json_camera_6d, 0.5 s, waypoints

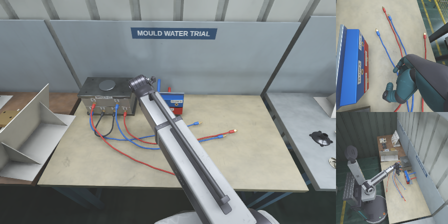R -92 -11 886, -28 16 95, 68 73 8, 15, tips 17 24 104, 17 72 105, 6 36 86, -8 31 78, -18 32 70. Base. Camera 822, 0 -66 -75
{"arm": {"position": [-0.092, -0.011, 0.886], "rotation": [0.673, -0.669, 0.314, 0.683, 0.726, 0.083], "gripper": 0.015, "thumb": [0.017, 0.024, 0.104], "index": [0.017, 0.072, 0.105], "middle": [0.006, 0.036, 0.086], "ring": [-0.008, 0.031, 0.078], "little": [-0.018, 0.032, 0.070]}, "base": [0.000, 0.000, 0.000]}

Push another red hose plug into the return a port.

{"arm": {"position": [0.107, 0.020, 0.913], "rotation": [0.813, -0.567, 0.133, 0.580, 0.771, -0.263], "gripper": 0.015, "thumb": [0.017, 0.024, 0.104], "index": [0.017, 0.071, 0.105], "middle": [0.006, 0.036, 0.086], "ring": [-0.008, 0.031, 0.078], "little": [-0.018, 0.032, 0.070]}, "base": [0.000, 0.000, 0.000]}
